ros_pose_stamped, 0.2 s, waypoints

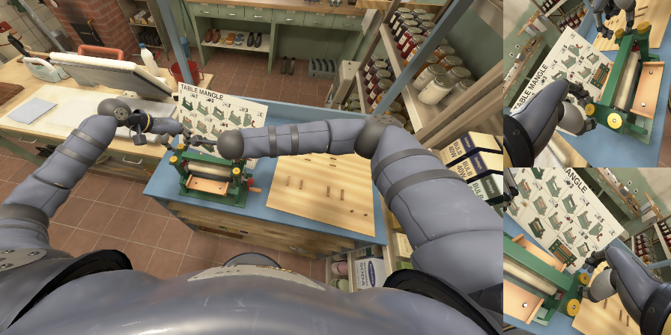R 484 68 222, 0 -1 -100, 99 -11 0, 35, tips 15 22 125, 24 72 125, 6 72 125, -10 41 66, -22 39 59. L 519 295 221, -2 0 -100, -63 78 1, 36, tips 15 -22 124, 24 -72 125, 6 -72 125, -10 -40 66, -21 -39 59. Base. Camera 120 6 747, 52 3 -85, 6 -100 0
right_pose: {position: {x: 0.4845, y: 0.0681, z: 0.2216}, orientation: {x: 0.745, y: 0.667, z: -0.003, w: 0.002}}
right_gripper: {position: 0.0355}
right_thumb: {thumb_x: 0.0152, thumb_y: 0.0215, thumb_z: 0.1246}
right_index: {index_x: 0.0237, index_y: 0.0722, index_z: 0.1250}
right_middle: {middle_x: 0.0064, middle_y: 0.0717, middle_z: 0.1252}
right_ring: {ring_x: -0.0098, ring_y: 0.0407, ring_z: 0.0656}
right_little: {little_x: -0.0215, little_y: 0.0389, little_z: 0.0593}
left_pose: {position: {x: 0.5188, y: 0.2955, z: 0.2208}, orientation: {x: 0.334, y: -0.942, z: -0.005, w: 0.006}}
left_gripper: {position: 0.0357}
left_thumb: {thumb_x: 0.0148, thumb_y: -0.0217, thumb_z: 0.1242}
left_index: {index_x: 0.0237, index_y: -0.0724, index_z: 0.1252}
left_middle: {middle_x: 0.0063, middle_y: -0.0724, middle_z: 0.1250}
left_ring: {ring_x: -0.0098, ring_y: -0.0403, ring_z: 0.0663}
left_little: {little_x: -0.0212, little_y: -0.0391, little_z: 0.0593}
base: {forward: 0.0000, left: 0.0000, turn_left: 0.000}

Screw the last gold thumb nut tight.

right_pose: {position: {x: 0.4827, y: 0.0672, z: 0.2225}, orientation: {x: 0.576, y: 0.817, z: 0.000, w: -0.001}}
right_thumb: {thumb_x: 0.0152, thumb_y: 0.0216, thumb_z: 0.1246}
right_index: {index_x: 0.0238, index_y: 0.0723, index_z: 0.1250}
right_middle: {middle_x: 0.0064, middle_y: 0.0718, middle_z: 0.1252}
right_ring: {ring_x: -0.0098, ring_y: 0.0405, ring_z: 0.0653}
right_little: {little_x: -0.0213, little_y: 0.0389, little_z: 0.0595}
left_pose: {position: {x: 0.5180, y: 0.2934, z: 0.2218}, orientation: {x: 0.534, y: -0.846, z: -0.002, w: 0.003}}
left_gripper: {position: 0.0355}
left_thumb: {thumb_x: 0.0150, thumb_y: -0.0218, thumb_z: 0.1242}
left_index: {index_x: 0.0233, index_y: -0.0727, index_z: 0.1250}
left_middle: {middle_x: 0.0063, middle_y: -0.0723, middle_z: 0.1250}
left_ring: {ring_x: -0.0098, ring_y: -0.0404, ring_z: 0.0663}
left_little: {little_x: -0.0209, little_y: -0.0390, little_z: 0.0592}
